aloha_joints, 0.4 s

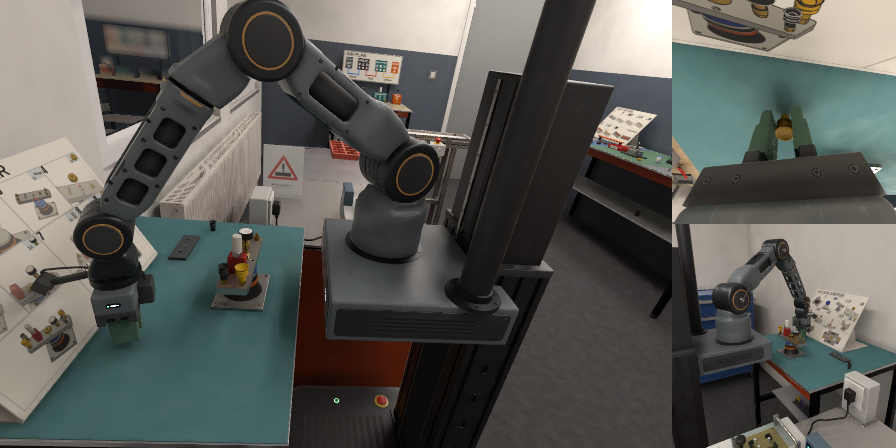R joints -20 48 98 0 34 3, 506 162 30, 0 0 -100, 29 -96 0, 20. Torso joints 552. Base. Camera 234 634 480, -10 -89 -44, -99 6 10
[-0.348, 0.842, 1.710, 0.000, 0.592, 0.055, 0.21, 0.552, 0.000, 0.000, 0.000]

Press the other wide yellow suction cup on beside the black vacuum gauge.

[-0.288, 0.589, 1.885, 0.002, 0.664, 0.129, 0.18, 0.552, 0.000, 0.000, 0.000]
